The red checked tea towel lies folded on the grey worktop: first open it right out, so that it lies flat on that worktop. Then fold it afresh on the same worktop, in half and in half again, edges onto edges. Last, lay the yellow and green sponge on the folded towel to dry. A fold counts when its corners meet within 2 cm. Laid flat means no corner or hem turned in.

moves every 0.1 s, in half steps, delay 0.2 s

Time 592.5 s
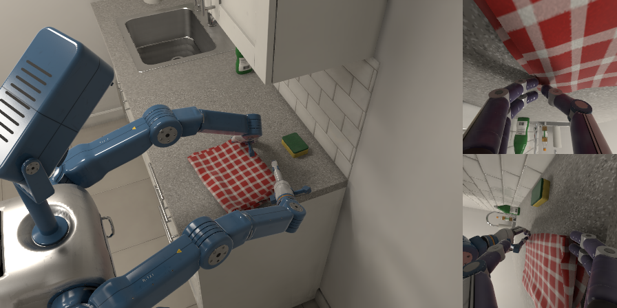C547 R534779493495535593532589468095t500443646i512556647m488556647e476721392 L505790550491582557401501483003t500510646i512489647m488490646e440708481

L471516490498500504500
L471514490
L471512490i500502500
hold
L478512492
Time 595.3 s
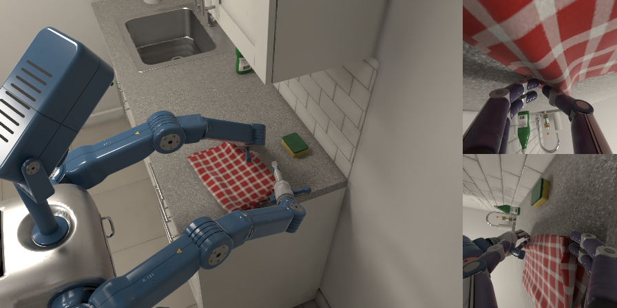C547 R534779493495535593532589468095t500443646i512556647m488556647e476721392 L502790548481575563402486487009t500513646i512488647m488487647e442709479

L492502499497508505500i500502499
L493508498497510505500
L493516498498508507500
Rm500510498 L492518496498508507500
L487522493
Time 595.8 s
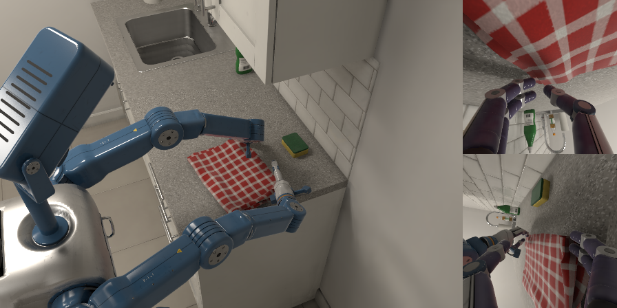C547 R534779493495535593532589468095t500443646i512556647m488556647e476721392 L505787550486576564401487494011t500514646i512486647m488487646e442711479

L480520491498504504500
L473522489
hold
L470520488498500507500
hold
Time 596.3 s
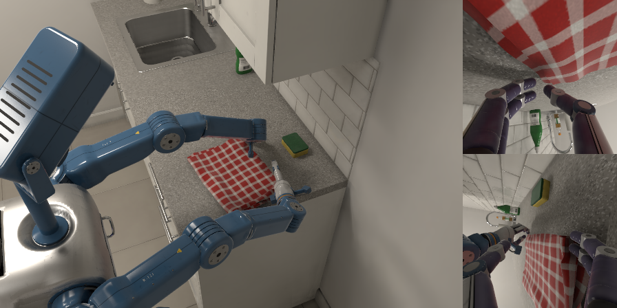C547 R534779493495535593532589468095t500443646i512556647m488556647e476721392 L508788551489576564401488497011t500514646i512486646m488487646e442713479

hold
L469518487
hold
L467522485
L466526486
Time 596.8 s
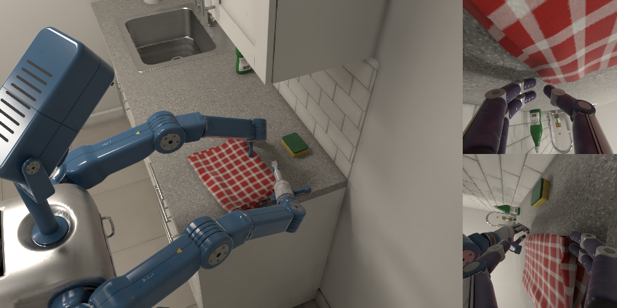C547 R534779493495535593532589468095t500443646i512556647m488556647e476721392 L508788551488576564401487497011t500514646i512486646m488487646e442713479

Rm500510498 L466528486
L466528486
L467526485
L467522485
L467520485
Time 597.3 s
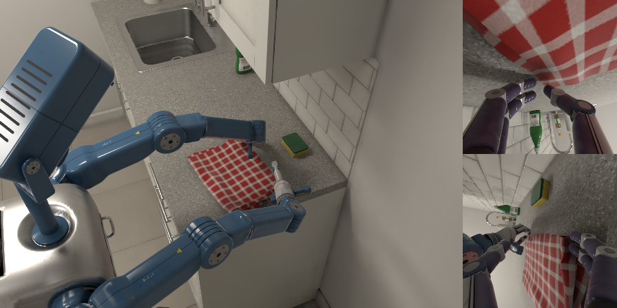C547 R534779493495535593532589468095t500443646i512556647m488556646e476721392 L507790551488576564401487497011t500514646i512486646m488487646e442713480

L465518485498498507500
L465518485
L466518484498496504500
L466518484498496504500
L466516484498496507500
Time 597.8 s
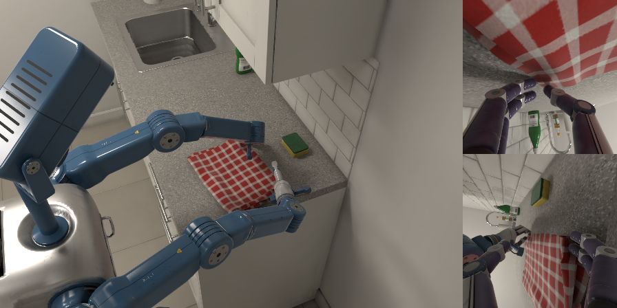C547 R534779493495535593532589468095t500443646i512556647m488555646e476721392 L506790550488575564401488495011t500514646i512486646m488487646e442711479

L465516485498496507500i500501501
L467516485499494506500
L467516485
L467516485498496507500
L467516485497496505500
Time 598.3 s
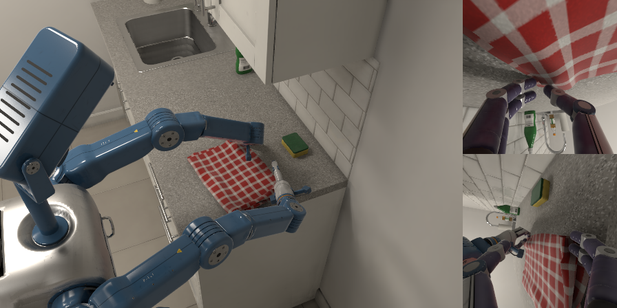C547 R534779493495535593532589468095t500443646i512556647m488555646e476721392 L504790549485575564401488491010t500514646i512487647m488487646e442710479

Rm500511498 L469516487498494504500i500500499
L469516487
L470516488499496506500
L471514490
L474514490
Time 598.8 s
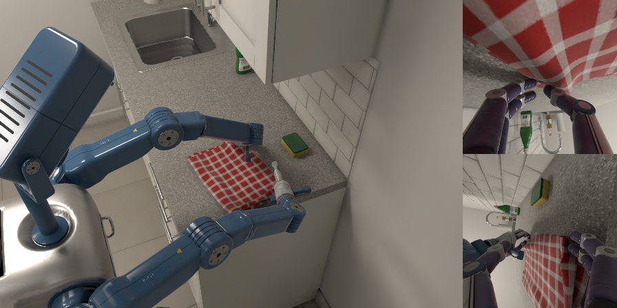C547 R534779493495535593532589468095t500443646i512556647m488555646e476721392 L502790548484575564401489488010t500514646i512487646m488487646e441709478

hold
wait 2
L479506494497500505500
L481498495i500501501
Rm500512499 L483490495495500504500
L483490495495500504500
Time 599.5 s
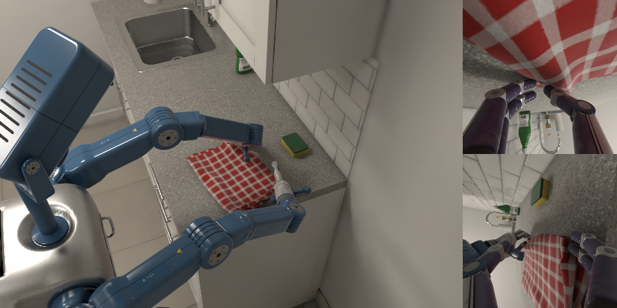C547 R534779493495535593532589468095t500443646i512556647m488555646e476721392 L502789548483575563402488487011t500514646i512486646m488487646e441708478

L482492494494500505500
Rm500511498 L482496494494500505500
L481502492
Rm500510498 L478510492i500499500
hold
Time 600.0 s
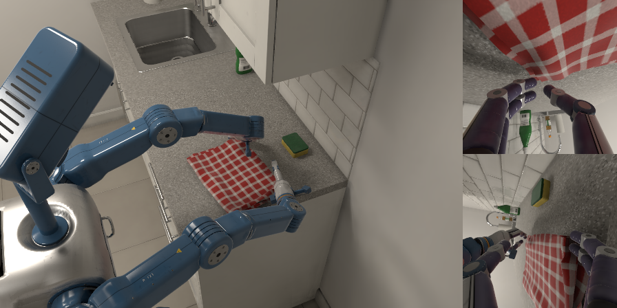C547 R534779493495535593532589468096t500443646i512556647m488556647e476721392 L503784549483578561401488488010t500514646i512487647m488487646e440707479

Rm500510497
Lt500505500i500495500m500495500
L470514488494498502500t500517500i500483500m500483500
Rm500510498 L466510486488496502500t500528500i500474500m500477501
Rm500510498 L462504487483492498500t500534500i500466500m500469501
L456506487477490498500t500540499i500464499m500461500
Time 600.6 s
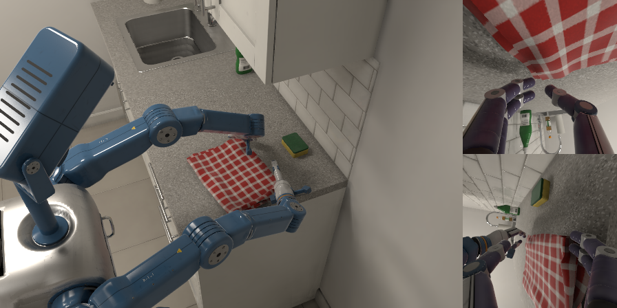C547 R534779493495535593531589468095t500443646i512556647m488556646e476721392 L502784548484579559401489487028t500523646i512478647m488479647e440705480

L454508488476490496500t500536499i500464499m500461499
L456512490475492494500t500522500
L458518493475490494500i500486499m500485498
L459522494476490496500t500505499i500494499
L465524495480492498500t500504499
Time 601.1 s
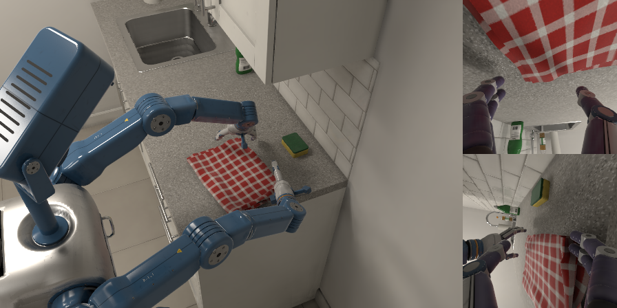C547 R534779493495535593532589468095t500443646i512556647m488555646e476721392 L497783547486589543402494482126t500572646i512430647m488429647e434699485

L472520494485494497500t500503499
L479516494490496500500t500500499
L482510494t500499500
hold
hold
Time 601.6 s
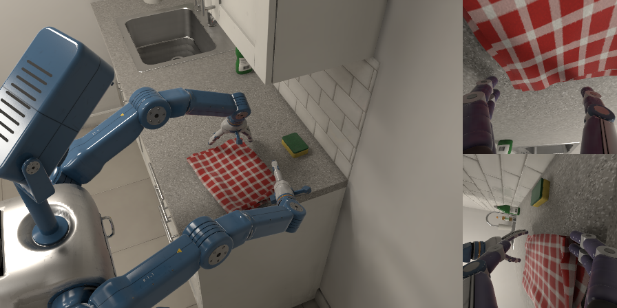C547 R534779493495536593532589468095t500443646i512556647m488556646e476721392 L493787547488594530403494477126t500575645i512426646m488426646e432699489

L484512493
L482518494
L481522495
L481518495500500500500
L481510495
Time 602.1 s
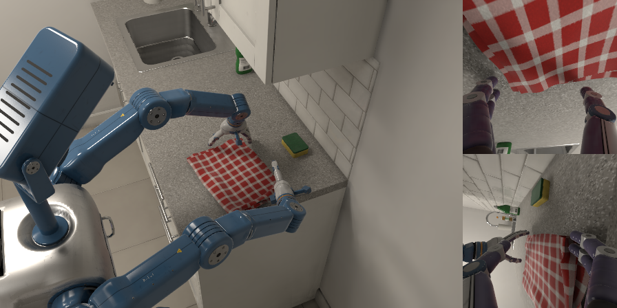C547 R534779493495535593532589468095t500443646i512556647m488555646e476721392 L492788547487594530403494477126t500575645i512426646m488426646e432700489

Rm500511499 L483500495
L482498494
L481498492
L481500495
Rm500510498 L482500497
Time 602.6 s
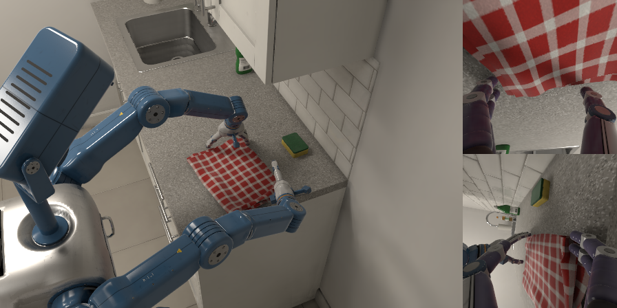C547 R534779493495535593532589468095t500443646i512556647m488556647e476721392 L490790546488595530403494478126t500575645i512426646m488426646e430697489

L482498497
L482498494
L482498494i500501501
L483500495
hold
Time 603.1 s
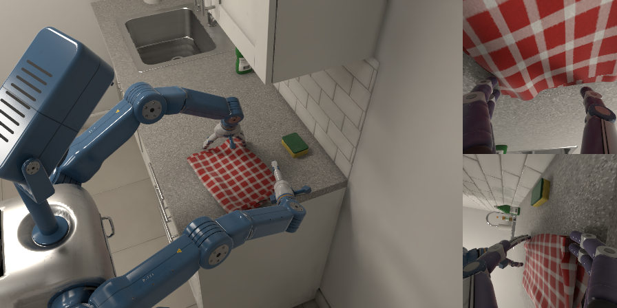C547 R534779493495536593532589468095t500443646i512556647m488556647e476721392 L487790545488595530403494478126t500575645i512425646m488426646e428694490

L492500499i500502501
Rm500510497 Li500503501
hold
L493498501501498502500i500504501
L490498498501492502500
L489498496501486502500
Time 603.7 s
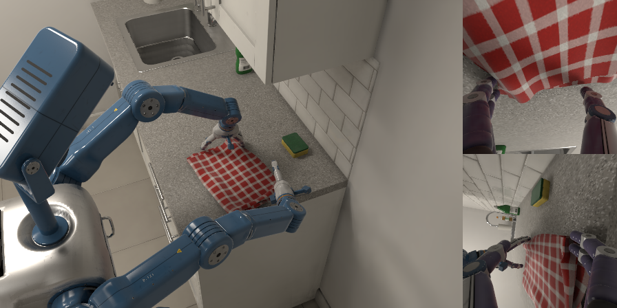C547 R534780493495536593532589468095t500443646i512556647m488555646e476721392 L486790544488595530403495477126t500575645i512425646m488426646e428693490

L489500496500482500500
L489500496500482500500
L487500497500482500500
L487498497501482502500
L489498496501482502500
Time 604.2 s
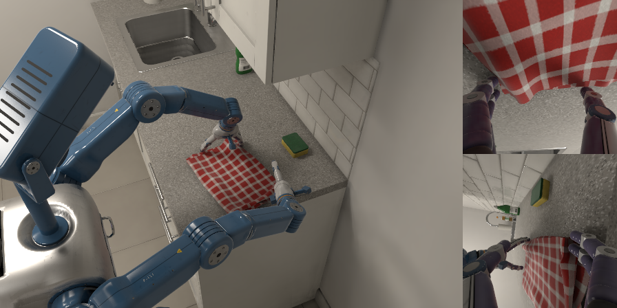C547 R534780493495535593532589468095t500443646i512556647m488555646e476721392 L484790544484595528406495465126t500575645i512427647m488426646e428694489

L491498495501484502500
L492498496500488500500
Rm500511499
Rm500512499 Li500500501
Li500499500
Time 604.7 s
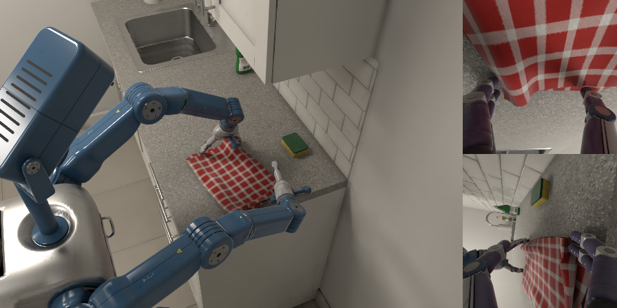C547 R534780493495535593532589468095t500443646i512556647m488555646e476721392 L484790543481595526411495454126t500575645i512427647m488426646e429695489

hold
hold
hold
Rm500510498 L494498502
hold
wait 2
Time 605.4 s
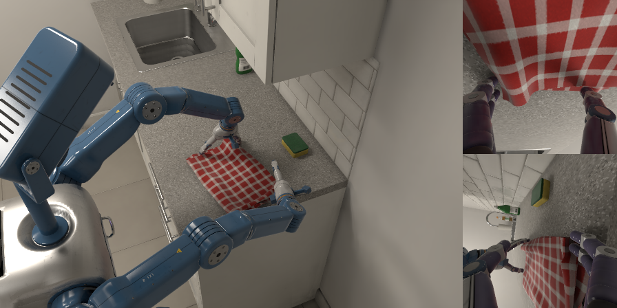C547 R534779493495535593532589468095t500443646i512556647m488556647e476721392 L483790543481595526411494454126t500575645i512426647m488426646e429695489

L496498498507500505500
L497498497512500508500
L499498496516500510500
L500496497517500512500
Rm500509497 L499496496520500515500
L501496494520500515500
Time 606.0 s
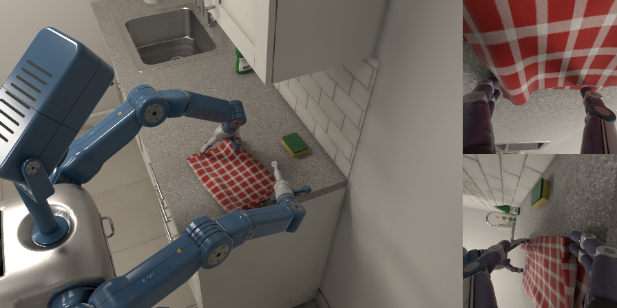C547 R534779493495535593532589468095t500443646i512556647m488556647e476721392 L484790543476591534412493454126t500575645i512426647m488426646e432697486

L499498493520500515500
L498500494517500515500
L493500495510500510500
hold
L489500496501500502500
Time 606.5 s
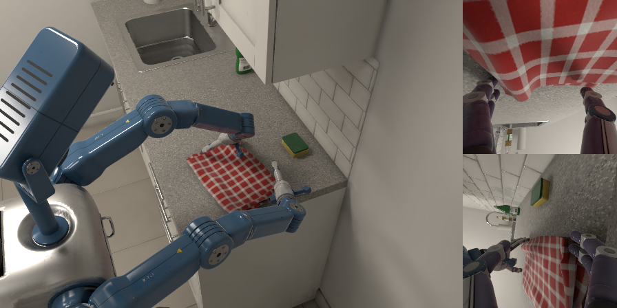C547 R534780493495535593531589468095t500443646i512556647m488555646e476721392 L485789542465581547413490452126t500575645i512426647m488426646e438702481

Rm500511499
hold
hold
hold
Lm500502500
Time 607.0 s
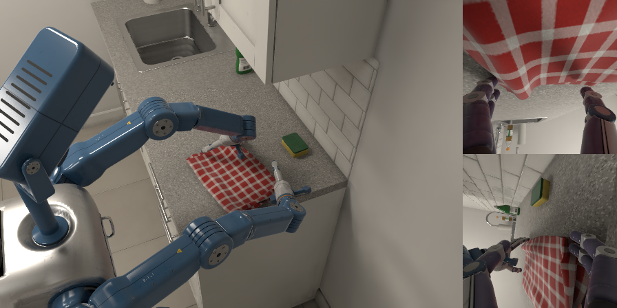C547 R534779493495535593532589468095t500443646i512556647m488556647e476721392 L485788542465580548413490452126t500575645i512426647m488426646e438701481

L490502498m500510503
Lm500510503
Lm500510503
Lm500507501
Lm500505501
Lm500504500
Lm500504500
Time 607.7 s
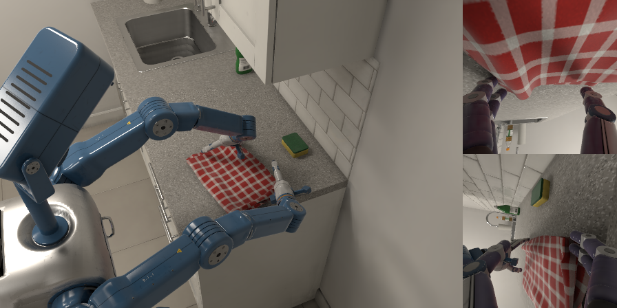C547 R534779493495535593532589468095t500443646i512556647m488556647e476721392 L485789542465580548413490452126t500575645i512426647m488439650e438702481

Lm500504500
Lm500504500
Lm500504500
Lm500504500
Lm500499498
Lm500512501
Lm500512501
Lm500512501
Lm500512500
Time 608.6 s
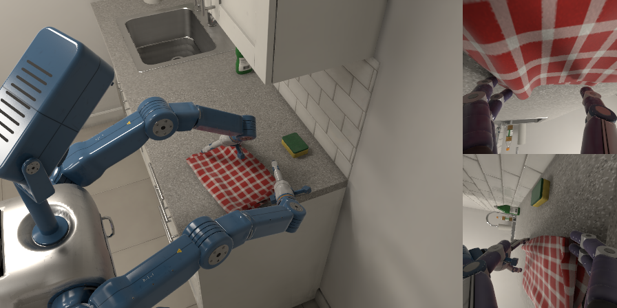C547 R534779493495535593532589468095t500443646i512556647m488556647e476721392 L485789542465580548413490452120t500575645i512426647m488450649e438702481

Lm500512499
Lm500512499
Lm500512499
Lm500510498
Lm500508498
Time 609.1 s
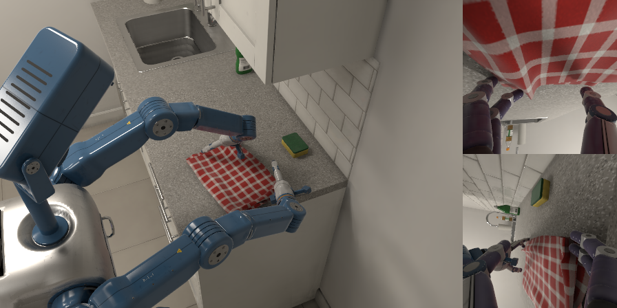C547 R534779493495535593532589468095t500443646i512556647m488556647e476721392 L485789542465580548413490452111t500575645i512426647m488468649e438702481

Lm500505498
Lm500503499
Lm500502499
hold
L489502499495500497500
L490502500489500493500
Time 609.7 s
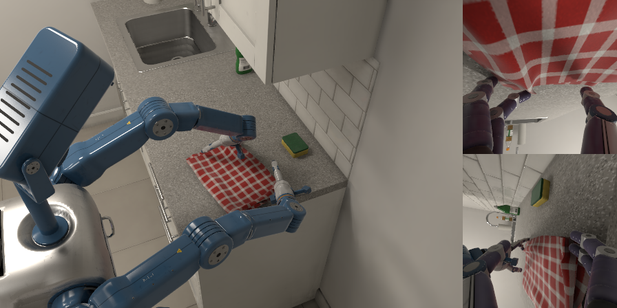C547 R534779493495535593532589468095t500443646i512556647m488556647e476721392 L485789542465580548413490452106t500575645i512426647m488478647e438702481

L490502503487500490500
L490502503487500490500
L488500502487500490500
L490500500488500492500
L493500501492500493500
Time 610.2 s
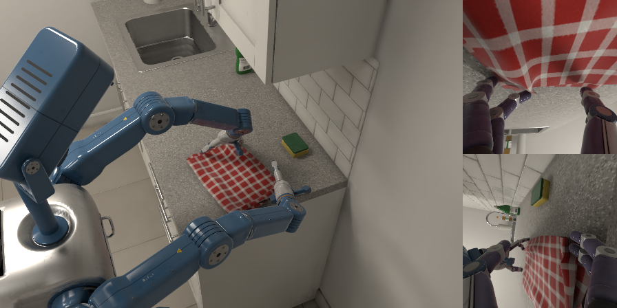C547 R534779493495535593532589468095t500443646i512556647m488556647e476721392 L485789543472588539412492453106t500575645i512426647m488479647e434698484

hold
hold
Lt500498499m500492500
Lt500496501m500489502
Lt500492503m500488502
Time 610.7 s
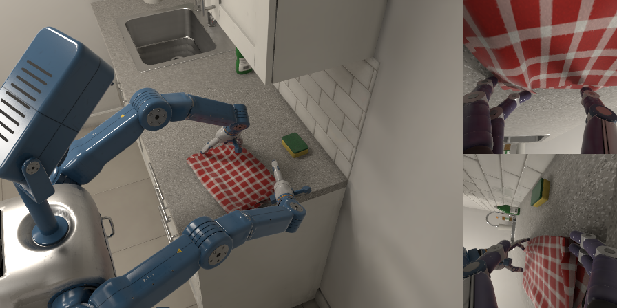C547 R534779493495535593532589468095t500443646i512556647m488556647e476721392 L485789543474590536412493454106t500575645i512426647m488478647e433697486

Lt500489503m500489501
Lt500492502m500491500
Lt500495501m500491500
Lt500495501m500491499
Lt500495501m500492499
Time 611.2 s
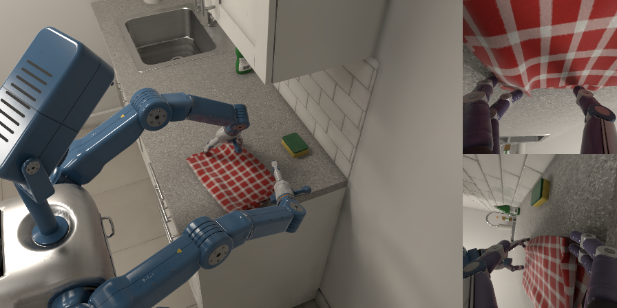C547 R534779493495535593532589468095t500443646i512556647m488556647e476721392 L485789543474590536412493454103t500563648i512426647m488462648e433697486

Lm500492499
Lt500496500m500494499
hold
Lt500497500
L493498501t500497500
